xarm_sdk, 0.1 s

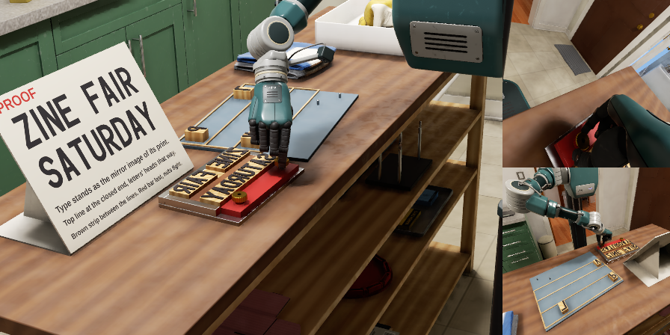R 358 -4 42, 0 1 -100, -45 89 1, 14, tips 15 24 124, 15 63 126, 7 44 74, -10 40 66, -21 39 59. Base. Camera -291 1236 664, 45 -79 -41, -88 -48 -5
arm.set_servo_cartesian([357.8, -3.7, 42.4, 179.7, 0.1, -153.0])
arm.set_gripper_position(125)
arm.move_thumb(15.1, 24.3, 124.4)
arm.move_index(15.4, 63.2, 125.6)
arm.move_middle(6.7, 43.5, 74.0)
arm.move_ring(-10.0, 40.2, 66.0)
arm.move_little(-20.6, 39.0, 59.1)
base.move(0.0, 0.0, 0.0)

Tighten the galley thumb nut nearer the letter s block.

arm.set_servo_cartesian([358.6, -4.6, 41.4, 179.6, 0.0, -154.5])
arm.set_gripper_position(0)
arm.move_thumb(15.1, 29.3, 123.4)
arm.move_index(15.4, 59.2, 124.6)
arm.move_middle(6.6, 43.7, 74.1)
arm.move_ring(-10.0, 40.2, 66.1)
arm.move_little(-21.2, 39.0, 59.2)
base.move(0.0, -0.2, 0.0)
